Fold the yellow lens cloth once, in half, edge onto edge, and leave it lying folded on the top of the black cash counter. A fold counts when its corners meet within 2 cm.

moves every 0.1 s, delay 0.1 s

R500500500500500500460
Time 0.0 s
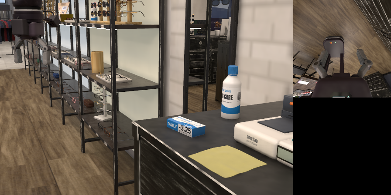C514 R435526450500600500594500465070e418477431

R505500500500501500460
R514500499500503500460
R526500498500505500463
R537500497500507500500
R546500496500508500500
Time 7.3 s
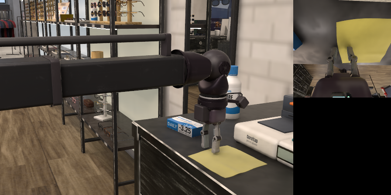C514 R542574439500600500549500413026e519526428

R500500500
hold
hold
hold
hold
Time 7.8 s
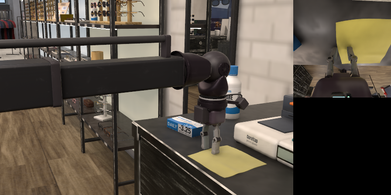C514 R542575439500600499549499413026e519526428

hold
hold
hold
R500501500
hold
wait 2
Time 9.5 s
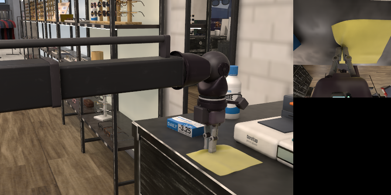C514 R542575439500600500549499413003e519526428

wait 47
R500501501501500500500
R501501501504499502500
R501500500508499504500
R501499500512500506500
R502498499515500508500
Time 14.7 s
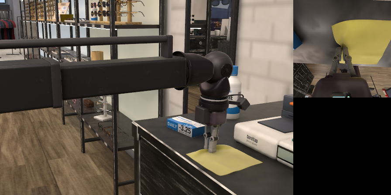C514 R542575438497600505549505413003e521526425

R502496498515500508500
R502493497515500508495
R502491495514500507500
R503491495512500507500
R504491494511500507500
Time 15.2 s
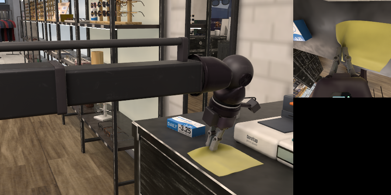C514 R543572437484594530546535418002e527527413

R505491492510500506500
R505491490509500504500
R506492488507500504500
R508494486505500503500
R509496484504500502500
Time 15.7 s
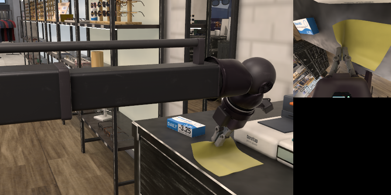C514 R546568432475585546542552426002e534526402

R508497485503500502500
R506499488
R504500494
R502500498
hold
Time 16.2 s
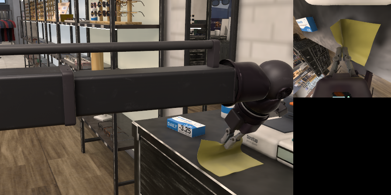C514 R549567426473582550540557428002e538527394

hold
hold
R501500497
R503500493499501499500
R505501488498502499500
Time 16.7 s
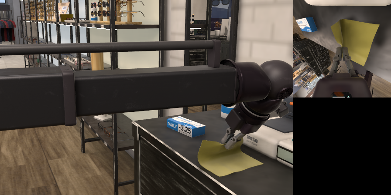C514 R550567425473582550540557428002e538527394

R507503485497502498500
R507506484495502497500
R507507485493502497500
R505506488494501497500
R504505491495501497500
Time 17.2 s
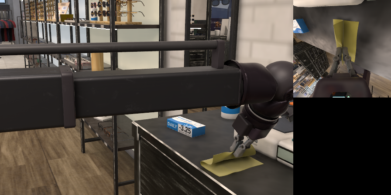C514 R553568418477586545540551424002e539526389

hold
R501501499499500500540
R500501500500500500540
R500501500500500500540
R500500500500500500540
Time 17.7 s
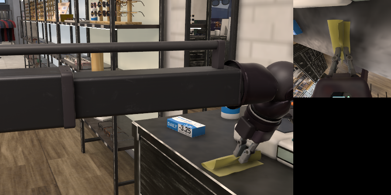C514 R554570415480589540541545420012e539526389

R500499500500500500540
R500500500500500500534
R500500500
hold
hold
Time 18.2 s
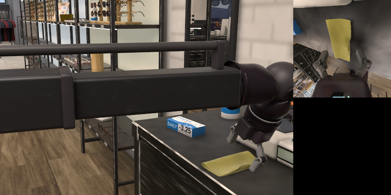C514 R554570415480589540541545420070e539527389

hold
R500497500
R500492500e500492501
R500484500e500484501
R500477500e500479500
R500472500e501477498
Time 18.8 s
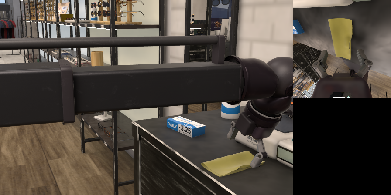C514 R554568415480589540541545420070e539523389

R500471500e501477498
R500473500e500478499
R500473500e500478500
R500472501e500478500
R500473500e500478500
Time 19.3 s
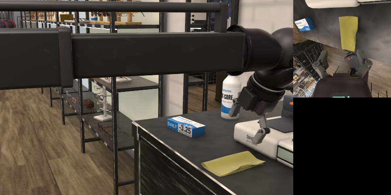C514 R554554415480589541540546421070e539510388

R500478500e499478502
R500485500e498484503
hold
hold
hold
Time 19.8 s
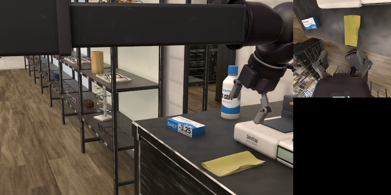C514 R554545415480589540541545420070e539501389

hold
hold
hold
hold
hold
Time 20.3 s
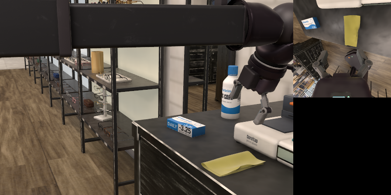C514 R554545415480589540541545420070e539501389

hold
hold
hold
hold
hold
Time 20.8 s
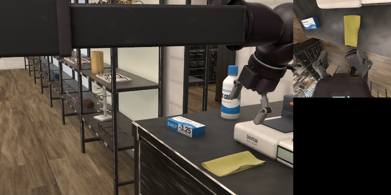C514 R554545415480589540541545420070e539501389

done
